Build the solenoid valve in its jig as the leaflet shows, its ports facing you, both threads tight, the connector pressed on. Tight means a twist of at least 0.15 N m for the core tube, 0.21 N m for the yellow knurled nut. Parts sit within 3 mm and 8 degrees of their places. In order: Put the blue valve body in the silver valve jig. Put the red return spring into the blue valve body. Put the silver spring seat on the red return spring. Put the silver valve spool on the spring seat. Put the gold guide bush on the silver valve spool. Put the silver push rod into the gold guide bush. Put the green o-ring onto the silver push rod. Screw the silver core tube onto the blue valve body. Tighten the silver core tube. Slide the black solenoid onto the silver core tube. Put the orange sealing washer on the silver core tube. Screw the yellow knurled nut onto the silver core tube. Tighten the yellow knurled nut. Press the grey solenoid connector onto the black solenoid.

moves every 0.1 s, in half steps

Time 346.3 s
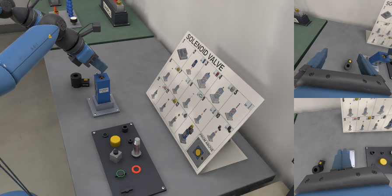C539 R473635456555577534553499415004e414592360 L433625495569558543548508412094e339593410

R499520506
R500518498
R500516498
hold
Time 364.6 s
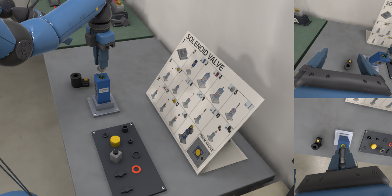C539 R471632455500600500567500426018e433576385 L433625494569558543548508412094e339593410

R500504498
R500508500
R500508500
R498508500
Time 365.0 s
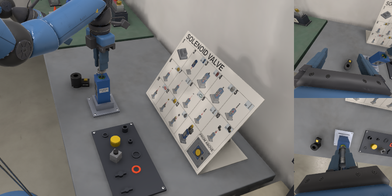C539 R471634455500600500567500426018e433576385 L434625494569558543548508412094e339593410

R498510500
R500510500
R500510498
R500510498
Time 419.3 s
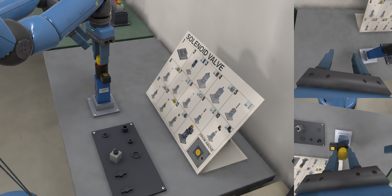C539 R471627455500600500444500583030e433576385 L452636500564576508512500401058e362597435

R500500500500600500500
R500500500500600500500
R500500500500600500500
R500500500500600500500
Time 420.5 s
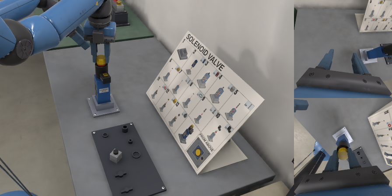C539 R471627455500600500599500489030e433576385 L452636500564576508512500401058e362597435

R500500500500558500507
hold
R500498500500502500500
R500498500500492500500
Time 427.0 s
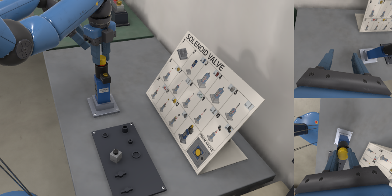C539 R471628455500600500574500567030e433576385 L452636500564576508512500401058e362597435

R500500500500610500500
R500500500500608500500
R500500500500608500500
R500500500500602500510
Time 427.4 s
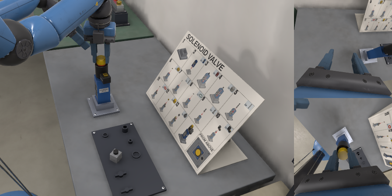C539 R471628455500600500600500491030e433576385 L452636500564576508512500401058e362597435

R500500500500564500507
R500500500500522500500
hold
hold
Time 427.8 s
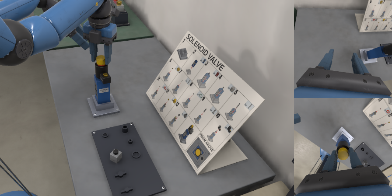C539 R471628455500600500596500473037e433576385 L452636500564576508512500401058e362597435

hold
R500500498500492500500
R500500498500454500500
R500498500500414500500
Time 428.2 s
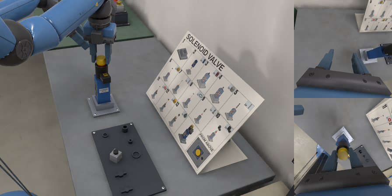C539 R471628455500600500600500497037e433576385 L452636500564576508512500401058e362597435

R500498500500394500500
R498500500500390500500
R498500500500392500500
R500500500500392500500
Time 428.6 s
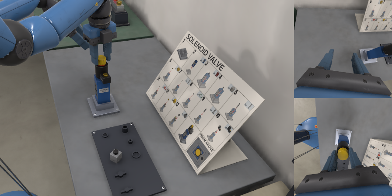C539 R471628455500600500570500571037e433576385 L452636500564576508512500401058e362597435

R500500498500390500500
R500500498500390500500
R500498500500390500500
R500498500500392500500
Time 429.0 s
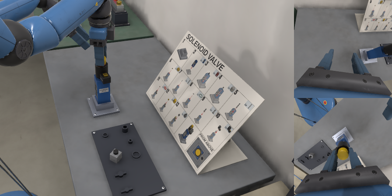C539 R471628455500600500494500600037e433576385 L452636500564576508512500401058e362597435

R500500500500392500500
R500500500500392500500
R500500500500390500500
R500498500500390500500
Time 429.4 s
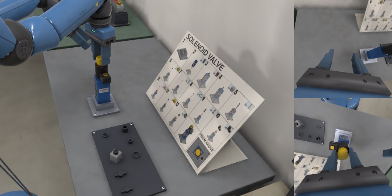C539 R471628455500600500422500563037e433576385 L452636500564576508512500401058e362597435

R500498500500390500500
R500500500500392500500
R500500498500392500500
R500500498500390498500
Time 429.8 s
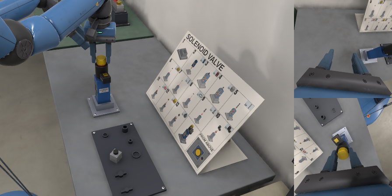C539 R471628455500600500401500485037e433576385 L452636500564576508512500401058e362597435

R500500500500390498500
R498500500500392500500
R500498500500392500500
R500498500500390500500
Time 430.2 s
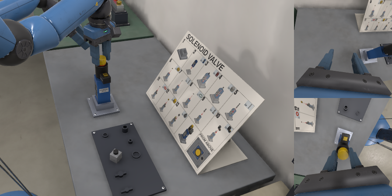C539 R471628455500600500445500417037e433576385 L452636500564576508512500401058e362597435

R500500500500390500500
R500500500500390500500
R500500500500392500500
R500498500500392500500
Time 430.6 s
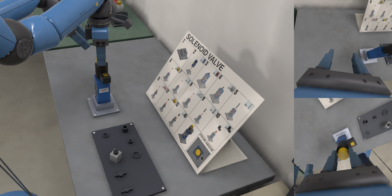C539 R471628455500600500524500403037e433575385 L452636500564576508512500401058e362597435

R500498498500390500500
R500500500500398500500
R500500500500438500500
R500498500500478500500
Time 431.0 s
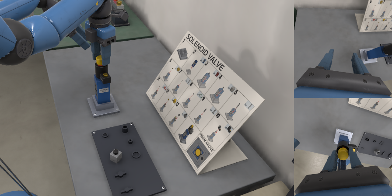C539 R471628455500600500575500433037e433575385 L452636500564576508512500401058e362597435

hold
R498500500500500500462
hold
hold
hold
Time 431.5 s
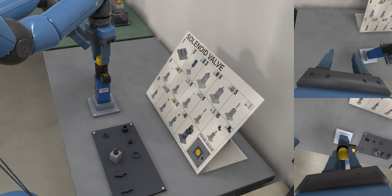C539 R471628455500600500575500434031e433575385 L452636500564576508512500401058e362597435

hold
hold
hold
hold
R500500500500548500500
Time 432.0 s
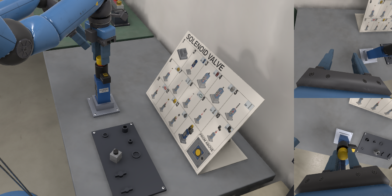C539 R471628455500600500572500430030e433575385 L452636500564576508512500401058e362597435

R500500500500594500500
R500500500500608500500
R500500500500608500500
R498500500500608500500
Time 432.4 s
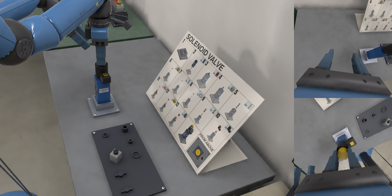C539 R471628455500600500498500400030e433575385 L452636500564576508512500401058e362597435

R498500500500610500500
R498500500500610500500
R498500500500610500500
R500500500500608500500
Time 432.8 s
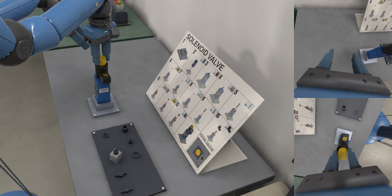C539 R471628455500600500424500434030e433576385 L452636500564576508512500401058e362597435

R500500500500608500500
R500500500500610500500
R500500500500610500500
R500500500500610500500
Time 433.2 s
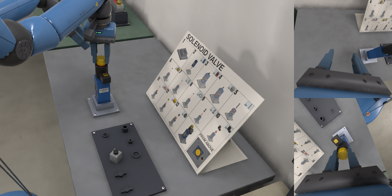C539 R471628455500600500401500512030e433576385 L452636500564576508512500401058e362597435

R500500500500610500500
R500500500500608500500
R500500500500608500500
R500500500500610500500
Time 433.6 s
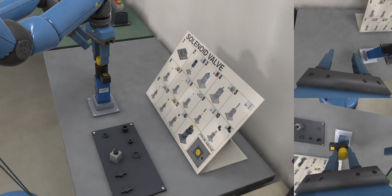C539 R471628455500600500441500581030e433576385 L452636500564576508512500401058e362597435

R500500500500610500500
R500500500500610500500
R500500500500610500500
R500500500500608500500
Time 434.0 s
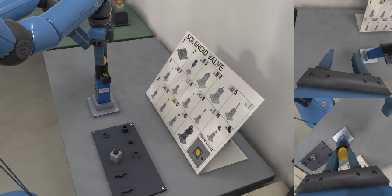C539 R471628455500600500521500598030e433576385 L452636500564576508512500401058e362597435

R500500500500608500500
R500500500500610500500
R500500500500610500500
R500500500500610500500
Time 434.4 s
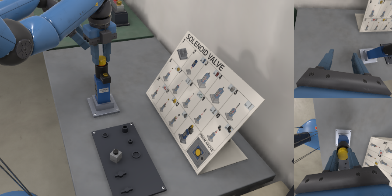C539 R471628455500600500586500550030e433576385 L452636500564576508512500401058e362597435

R500500500500610500500
R500500500500610500500
R500500500500602500510
R500500500500562500507
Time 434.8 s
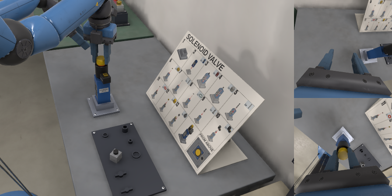C539 R471628455500600500597500476030e433575385 L452636500564576508512500401058e362597435

R500500500500520500500
hold
R500498500500494500500
R500498498500458500500
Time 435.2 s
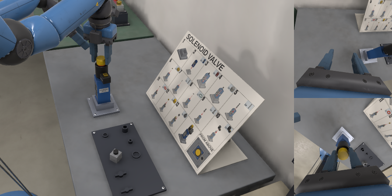C539 R471628455500600500598500479037e433575385 L452636500564576508512500401058e362597435

R500500498500418500500
R500500500500402500500
R500500500500400500500
R498500500500400500500
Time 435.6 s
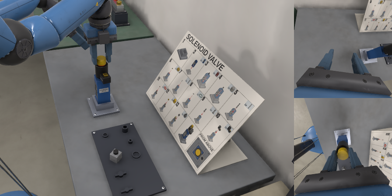C539 R471628455500600500587500550037e433575385 L452636500564576508512500401058e362597435

R498500500500400500500
R500498500500398500500
R500498500500398500500
R500500498500400500500
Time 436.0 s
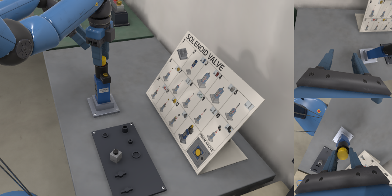C539 R471628455500600500528500596037e433576385 L452636500564576508512500401058e362597435

R500500498500400502500
R500500500500400502500
R500498500500400500500
R500498500500400500500
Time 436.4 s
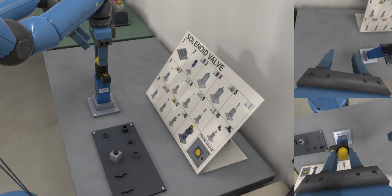C539 R471628455500600500453500588037e433576385 L452636500564576508512500401058e362597435

R500500500500400500500
R500500500500398500500
R500500500500398500500
R500500500500400500500
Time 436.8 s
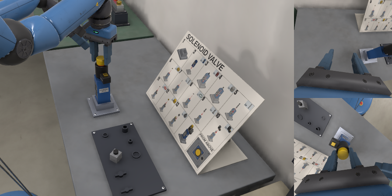C539 R471628455500600500405500531037e433575385 L452636500564576508512500401058e362597435

R500500500500400500500
R500498498500400500500
R500498498500400500500
R500500500500400500500
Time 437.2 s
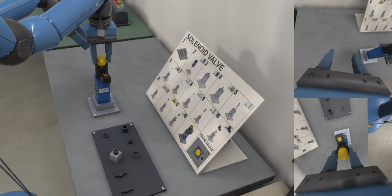C539 R471628455500600500410500456037e433575385 L452636500564576508512500401058e362597435

R500500500500398500500
R500498500502398500500
R498500500502406500500
R500500500500442500500
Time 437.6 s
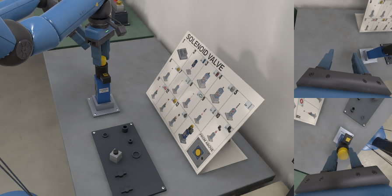C539 R471628455500600500460500408037e433576385 L452636500564576508512500401058e362597435

hold
hold
R498500498500500500462
hold
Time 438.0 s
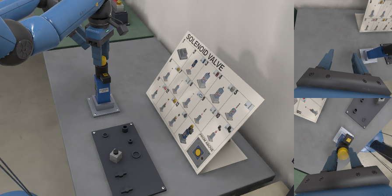C539 R471628455500600500464500407037e433576385 L452636500564576508512500401058e362597435

R500500500
hold
hold
hold
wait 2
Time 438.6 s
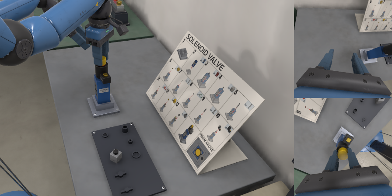C539 R471628455500600500463500407030e433576385 L452636500564576508512500401058e362597435

R500498500500544500500
R500498500500586500500
R500498500500600500500
R500498500500600500500
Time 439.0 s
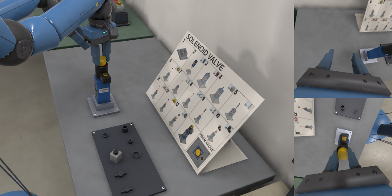C539 R471628455500600500422500437030e433576385 L452636500564576508512500401058e362597435

R500498500500600500500
R500498500500600500500
R500498500500600500500
R500498500500602500500
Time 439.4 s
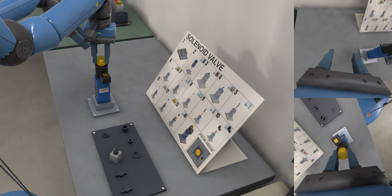C539 R471628455500600500400500508030e433576385 L452636500564576508512500401058e362597435

R500498500500602500500
R500498500500600500500
R500498500500600500500
R500498500500600500500
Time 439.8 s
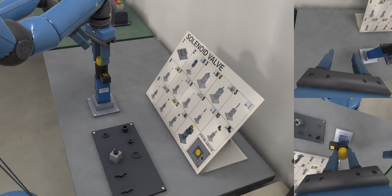C539 R471628455500600500434500575030e433576385 L452636500564576508512500401058e362597435

R500498500500602500500
R500498500500602500500
R500498500500600500500
R500498500500600500500
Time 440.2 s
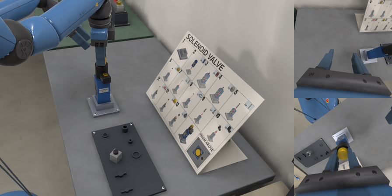C539 R471628455500600500505500600030e433576385 L452636500564576508512500401058e362597435

R500498500500600500500
R500498500500600500500
R500498500500602500500
R500498500500602500500
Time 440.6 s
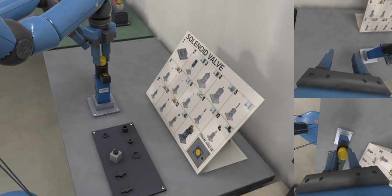C539 R471628455500600500572500569030e433576385 L452636500564576508512500401058e362597435

R500498500500604500500
R500498500500604500500
R500498500500606500500
R500498500500600500500
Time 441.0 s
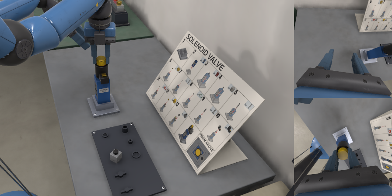C539 R471628455500600500600500500032e433576385 L452636500564576508512500401058e362597435

R500498500500562500500
R500500500500524500500
hold
hold
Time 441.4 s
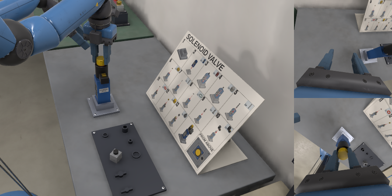C539 R471628455500600500596500474030e433576385 L452636500564576508512500401058e362597435

R500500498500502500510
hold
hold
hold
hold
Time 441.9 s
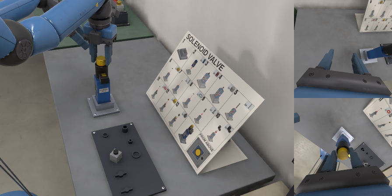C539 R471628455500600500596500473040e433576385 L452636500564576508512500401058e362597435

hold
R498492500
R498482500
R500476500
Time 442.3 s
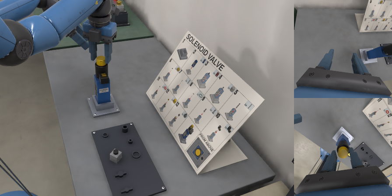C539 R471626455500600500596500473040e433576385 L452636500564576508512500401058e362597435

R502474498500500500503
R505472485505502497500
R512474467511504494500
R517490443516506491500
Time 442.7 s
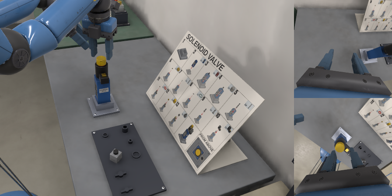C539 R473620450504600506596498471043e432579381 L452636500564576508512500401058e362597435

R522510426520508490500
R526528417522508489500
R528536415524508487500
R526542417522508487500
